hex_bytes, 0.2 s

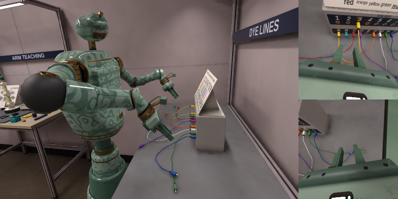R 57 323 574, 62 78 4, 7 0 -100, 30. L 177 321 1135, 56 78 -27, -45 1 -89, 30. Base. Camera 528, -2 28 96, 100 8 0

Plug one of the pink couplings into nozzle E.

800800800800800800BA4800800800800800800BA47F86B57A1
